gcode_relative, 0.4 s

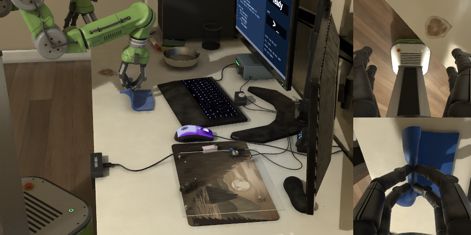R 310 -312 801, -11 12 -99, 68 -71 -16, 1, tips 18 -6 148, 18 11 147, -18 8 147, -18 -10 148. L 389 -11 893, 0 0 -100, 0 -100 0, 126, tips 18 74 147, 18 -74 147, -18 -74 147, -18 74 147. Camera -916 -1382 1605, 71 50 -50, 59 -81 2

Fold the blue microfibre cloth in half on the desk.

T1 G91 G1 X0.3 Y-1.0 Z0.2 A0.2 B0.1 C0.0 S0.0
